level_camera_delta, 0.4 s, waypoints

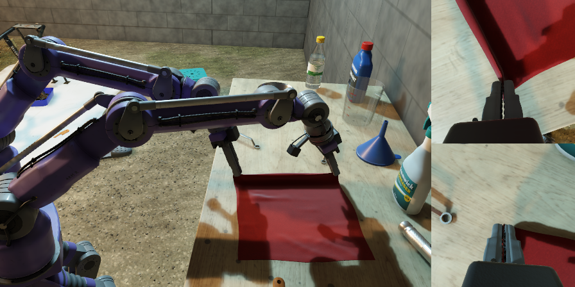R 332 608 747, 45 88 11, 24 1 -97, 2. L 60 609 745, 35 92 -18, -37 -4 -93, 2. Camera 648, 0 57 82, 100 0 0

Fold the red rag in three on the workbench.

R500485443503499502501 L502484444490498507498
